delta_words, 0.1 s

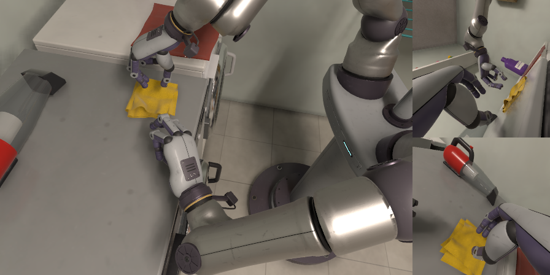R -104 499 500, 1 100 0, -100 1 6, 30, tips 16 28 137, 25 74 138, 5 75 138, -11 31 88. L -75 508 337, -62 44 64, 0 83 -56, 40, tips 17 -23 137, 25 -80 138, 5 -80 138, -11 -31 88. Camera 574, 4 83 56, 100 -5 0

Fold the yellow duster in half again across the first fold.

R right 1 down 3 away 25 cw 2 tipright 6 open 18t501489500i501511500m500511500r500500500 L right 0 open 1t500501499i500500500m500500500r500500500
